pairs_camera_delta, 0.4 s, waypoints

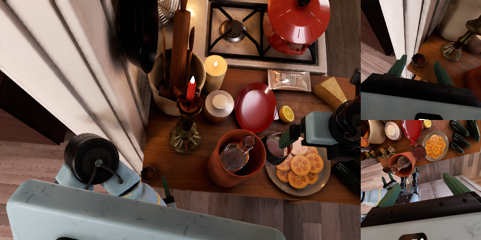R 257 48 600, -2 30 95, 100 9 -1, 110. L -87 194 932, -23 -62 75, 96 -25 9, 69. Camera 1923, 2 -30 -95

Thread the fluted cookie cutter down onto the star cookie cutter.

R: position x=+0 y=+0 z=+0 | L: position x=-17 y=-24 z=+65 rotation rx=+0.0 ry=-0.1 rz=-0.5
